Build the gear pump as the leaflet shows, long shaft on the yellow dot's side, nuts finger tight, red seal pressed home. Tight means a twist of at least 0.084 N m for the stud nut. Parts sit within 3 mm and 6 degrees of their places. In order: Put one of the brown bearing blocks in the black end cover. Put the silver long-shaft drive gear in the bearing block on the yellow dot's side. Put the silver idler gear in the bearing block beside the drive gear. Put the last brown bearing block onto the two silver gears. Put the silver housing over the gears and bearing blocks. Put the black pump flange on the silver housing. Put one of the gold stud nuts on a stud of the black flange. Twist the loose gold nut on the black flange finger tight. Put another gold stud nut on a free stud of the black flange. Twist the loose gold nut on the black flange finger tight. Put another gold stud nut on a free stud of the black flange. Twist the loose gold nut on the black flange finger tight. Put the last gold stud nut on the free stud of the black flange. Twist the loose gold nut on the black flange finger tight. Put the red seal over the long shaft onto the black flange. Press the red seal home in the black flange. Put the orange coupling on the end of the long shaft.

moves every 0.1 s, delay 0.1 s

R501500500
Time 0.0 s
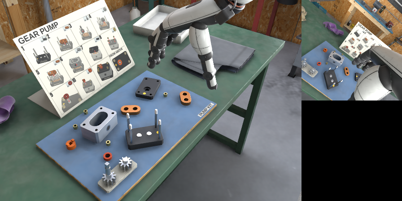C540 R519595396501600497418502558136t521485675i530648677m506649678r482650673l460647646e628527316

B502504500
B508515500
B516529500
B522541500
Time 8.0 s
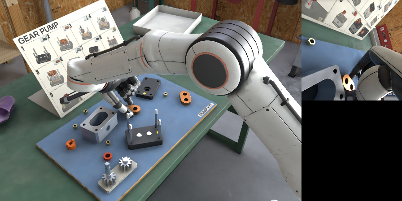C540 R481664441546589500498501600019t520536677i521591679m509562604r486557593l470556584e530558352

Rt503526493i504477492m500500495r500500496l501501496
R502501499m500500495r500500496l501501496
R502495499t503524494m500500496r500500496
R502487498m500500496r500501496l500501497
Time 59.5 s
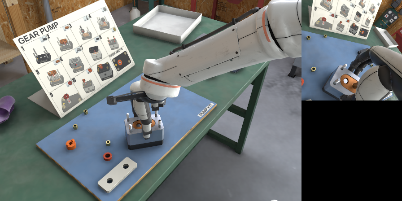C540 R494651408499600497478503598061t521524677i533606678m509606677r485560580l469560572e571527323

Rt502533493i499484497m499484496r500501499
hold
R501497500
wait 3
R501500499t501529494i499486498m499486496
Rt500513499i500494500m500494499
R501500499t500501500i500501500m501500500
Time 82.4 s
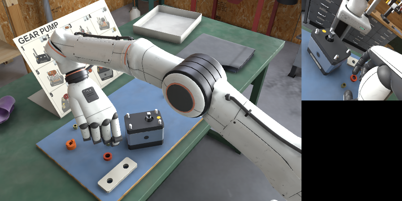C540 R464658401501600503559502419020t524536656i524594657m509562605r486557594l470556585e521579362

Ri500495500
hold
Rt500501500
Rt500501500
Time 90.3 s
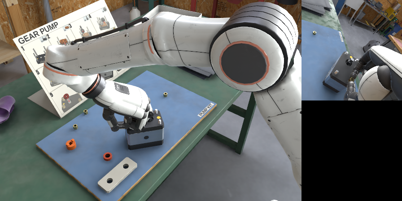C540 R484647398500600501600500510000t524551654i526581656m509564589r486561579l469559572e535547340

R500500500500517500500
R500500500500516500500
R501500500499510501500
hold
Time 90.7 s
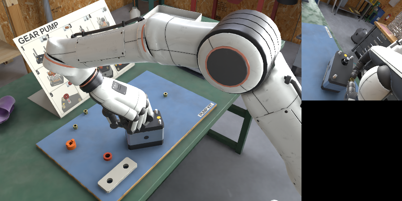C540 R484648398500600501600500491000t524551654i526581656m509564589r486561579l469559572e533551344

R501499500500500500500
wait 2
Rt501504499
Rt500501499i500498499
Rt500499500i500501500
Rt500499500i500501500
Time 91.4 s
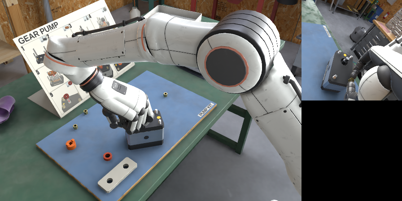C540 R484647398500600501600500491002t524550654i526582657m509564589r486561579l469559572e533551344

Rt500498500i500502500
R502499500t500498500i500502500
Rt500495500i499506500m500499502r500499501l500499501
Rt500496500m500499508r500498506l501498505
Rm500497510r500498505l500498504
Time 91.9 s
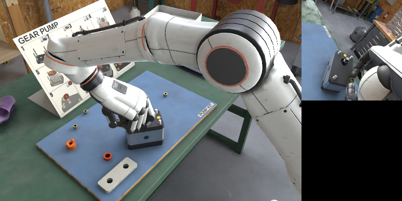C540 R484647398500600501600500491008t524546654i525588657m509563592r486560582l469558574e533551344

Rm500498510r500498508l501498508
R501499500m499500508r500500505l500499505
R501499501500500501500r500501505l501500504
R502500502501500502500m500501503r500500503l501500502
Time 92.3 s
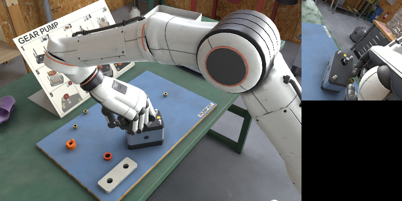C540 R484647398499600501600501491009t524545654i525589657m509561603r486559590l469556581e533551344

R503499505l501500502
R502498508r500499502l500500502
R495498508m500500501r500499502l500500502
R488499503
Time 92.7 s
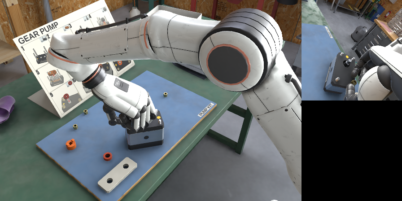C540 R483647402498600502600502491010t524545654i525589657m509562605r486558593l469556584e533551346

R492500496
R500500490
R501500486i500498499
R498499486
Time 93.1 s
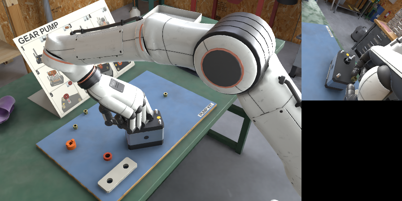C540 R482647399498600502600502491010t524545654i525590657m509562605r486557593l469556585e532552344

R509499489i500497499
R524499493
R521498501
R506498509i500500501
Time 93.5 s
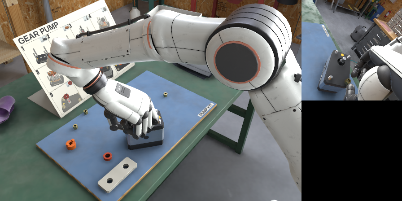C540 R487647396497600502600503491012t522542655i525588656m509562605r486557593l469556585e537547342

R502500513t502503499i500501500
R504500514t504504499
R494500511t505505499
R480501506t505507498
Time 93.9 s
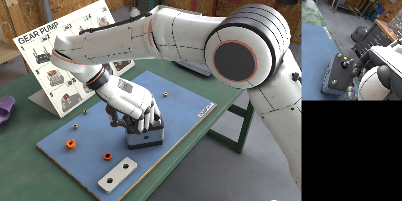C540 R485647401498600502600502491010t525545655i525589656m509562605r486557593l469556585e535550345

R482501498t502504499i500499500
R496500492t499500500
R501499488
R498499487
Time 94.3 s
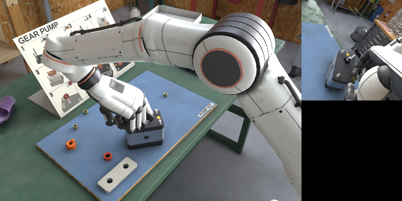C540 R482648399498600502600502491009t525546654i525590657m509562605r486557593l469556585e532552344

R509499491t499499500
R524499495
R521499502
R507498508
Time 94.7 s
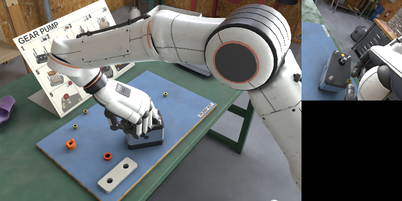C540 R487647397498600502600503492013t522541655i525589657m509562605r486557593l469556585e536547342

R503499512t502504499
R504499513t504505499
R493499511t505507498
R478499506t504509498
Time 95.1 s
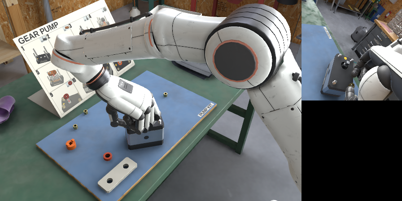C540 R486647401498600502600502491011t525543655i525589657m509562605r486557593l469556585e535550345

R481500497
R495500491t499499500
R500499487
R497499487
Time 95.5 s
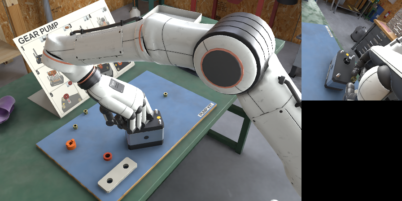C540 R482647398498600502600502491009t525546654i525590657m509562605r486557593l469556585e532552344

R509500490t499499500
R523500494i500497499
R520499502
R506498509i500499500
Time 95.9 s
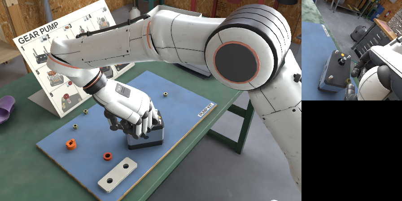C540 R487647396498600502600503491011t522542655i525588657m509562605r486557593l469556585e536547342

R502499513t502503499i500501500
R504499514t504504499
R494499511
R480499506t504507498
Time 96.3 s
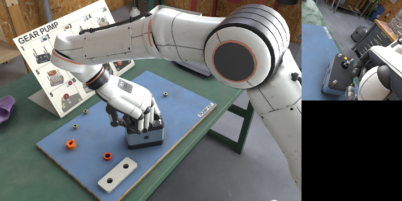C540 R485647401498600502600502491009t525545655i525589657m509562605r486557593l469556585e535550345

R483500497i500499500
R495501490t499500500
R499500487t499498501
R497499487
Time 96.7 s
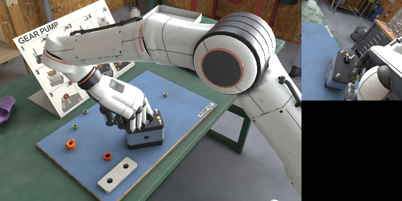C540 R482648399498600502600502491009t525546654i525590657m509562605r486557593l469556585e532552344

R508499490
R522498494i500497499
R519498501
R506498508
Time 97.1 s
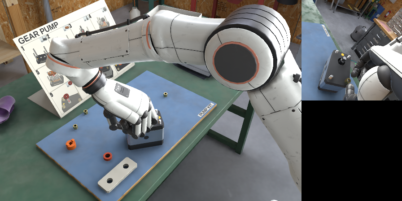C540 R487647396498600502600503491011t524542656i525588657m509562605r486557593l469556585e536547342

R502500513t501503499i500500499
R505500514i500500499
R494499511t502504498i500501500
R480499507t502506498i500500501
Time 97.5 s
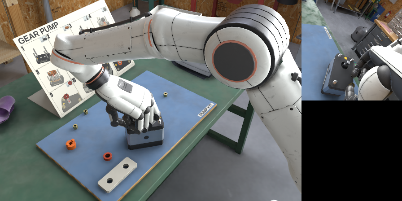C540 R486647401498600502600502491010t524543655i525589656m509562605r486557593l469556585e534550345

R482501498
R496501491t500499500
R499499486t500499500
R497499486i500498499
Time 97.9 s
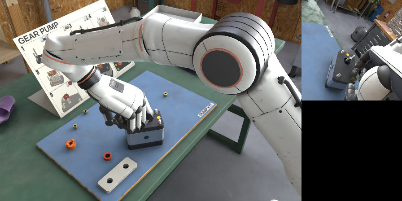C540 R481647398498600502600502491010t525545654i525591658m509562605r486557593l469556585e532552345

R508499490
R523499494i500496498
R520499502i500498499
R506499509i500499500
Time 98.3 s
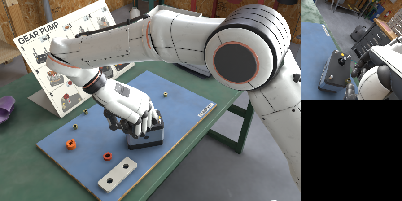C540 R487647396498600502600503491011t522542655i525588656m509562605r486557593l469556585e536547342

R502500514i500501500
R506500513
R501500505t503504499
R491499496t503507498
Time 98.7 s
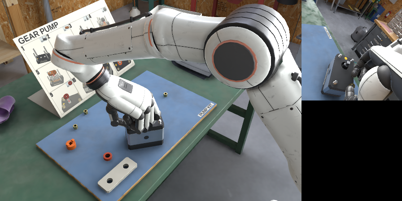C540 R486647400498600502600502491011t525543655i525589656m509562605r486557593l469556585e535549344

R490499494t502507498
R495500497t500503499
Rt499499500
R501499500t499498501
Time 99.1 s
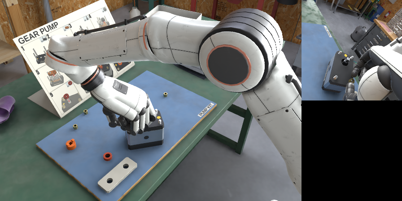C540 R484648399499600502600502491008t525546654i525589656m509562605r486557593l469556585e534550344

Rt499498501
R502499504
R502499509
R496499508
R489498503
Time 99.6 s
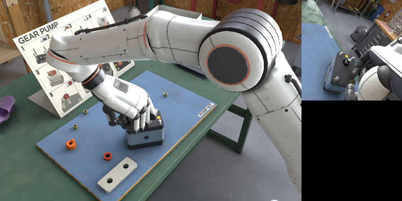C540 R484647401498600502600502491009t524545655i525589656m509562605r486557593l469556585e533552346

R492499496
R500500490
R500499486i500498500
R498498486i500497500
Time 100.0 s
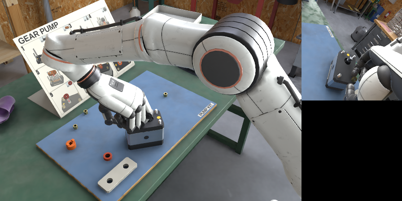C540 R482647399498600502600502491010t524545655i525591657m509562605r486557593l469556585e532552344

R510499491
R525501496i500496499
R521500502
R506499508i500500499
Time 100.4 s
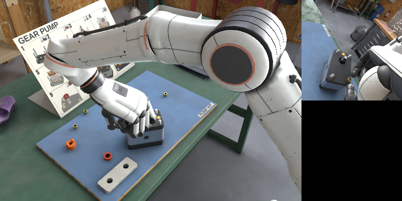C540 R487647396498600502600502491012t524541656i525588657m509562605r486557593l469556585e536547342

R502500512t502505498i500501500
R504500514t503505498
R493500511t503506498
R479500505t503508498
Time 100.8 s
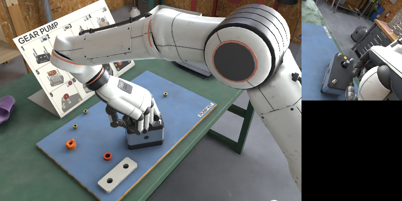C540 R487647401498600502600502491013t524541656i525589657m509562605r486557593l469556585e534550345

R481500496t501503499
R495499490t500499500
R500498486i500498499
R498498487t499498501i500497499
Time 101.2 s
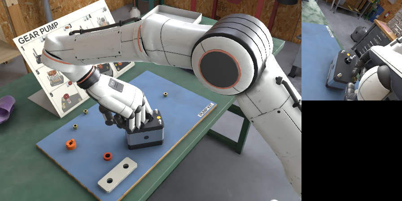C540 R482648399499600502600501491009t525546654i525591657m509562605r486557593l469556585e532552344

R510498490
R525498494i500496498
R521498502i500498499
R506499509i500499500
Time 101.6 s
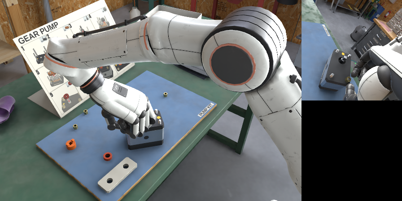C540 R487647396497600502600503491012t522541656i525588656m509562605r486557593l469556585e537547342

R502501513t502504498i500500501
R504501514i500501500
R493501510500501500500t504506498
R479502505t504507498
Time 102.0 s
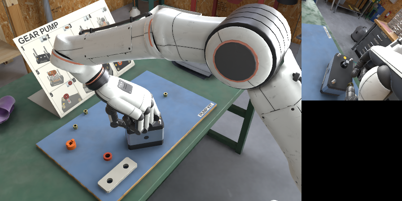C540 R487647400498600502600502491013t523541655i525589656m509562605r486557593l469556585e535550345

R481501497
R495500491t500499500
R500499486t499498501i500497500
R498499486
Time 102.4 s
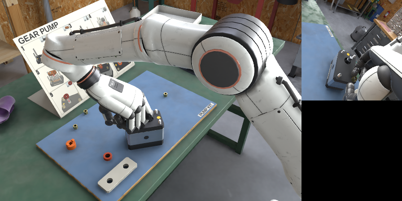C540 R482648398498600502600502491009t525545654i525591657m509562605r486557593l469556585e532552345

R509499490
R524500495i500496499
R521499503
R506498509i500500499
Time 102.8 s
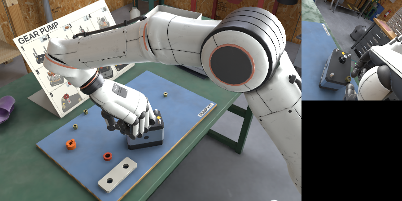C540 R487648396498600502600502491011t524543655i525588657m509562605r486557593l469556585e536547342

R502498513i500501500
R504499514t503504498
R493499511t503506498
R479499506t503507498
